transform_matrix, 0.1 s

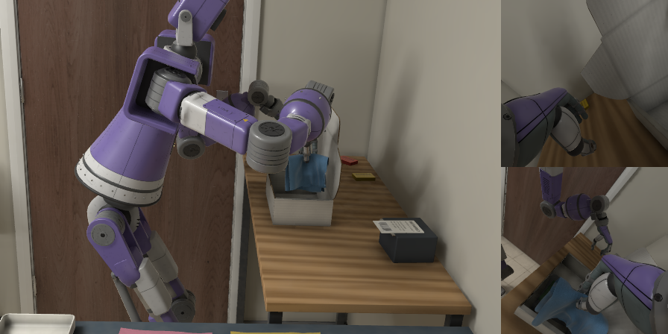R 413 -25 195, 9 1 -100, -9 100 0, 2, tips 15 33 125, 24 49 125, 4 51 126, -12 48 122. L 423 283 127, 20 2 -98, -97 -11 -20, 42, tips 15 -19 125, 21 -75 126, 4 -75 125, -13 -76 121. Base. Camera 222 -1705 748, 2 94 -33, 100 0 6
right matrix: -0.992 -0.088 0.088 0.413 -0.087 0.996 0.007 -0.025 -0.088 -0.001 -0.996 0.195; gripper: 0.002; thumb: 0.015 0.033 0.125; index: 0.024 0.049 0.125; middle: 0.004 0.051 0.126; ring: -0.012 0.048 0.122
left matrix: 0.115 -0.972 0.204 0.423 -0.993 -0.114 0.019 0.283 0.005 -0.205 -0.979 0.127; gripper: 0.042; thumb: 0.015 -0.019 0.125; index: 0.021 -0.075 0.126; middle: 0.004 -0.075 0.125; ring: -0.013 -0.076 0.121
base: 0.000 0.000 0.000

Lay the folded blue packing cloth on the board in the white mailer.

right matrix: -0.992 -0.087 0.089 0.414 -0.087 0.996 0.008 -0.008 -0.090 0.001 -0.996 0.191; gripper: 0.000; thumb: 0.017 0.055 0.117; index: 0.020 0.038 0.121; middle: 0.005 0.044 0.123
left matrix: 0.115 -0.972 0.205 0.423 -0.993 -0.114 0.018 0.283 0.005 -0.205 -0.979 0.128
